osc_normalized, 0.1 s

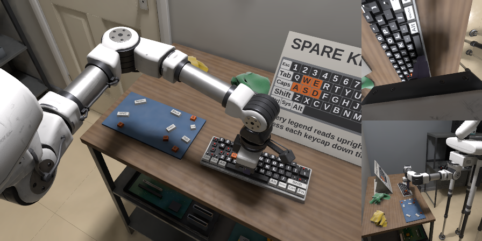R 584 -331 865, 0 0 -100, -100 -3 0, 0. Base. Camera 131 -406 1571, 56 34 -75, 46 -88 -5

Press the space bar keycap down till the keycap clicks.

[-0.004, -0.005, -0.018, 0.000, 0.000, 0.000, 1.00, 0.000, 0.000, 0.000]
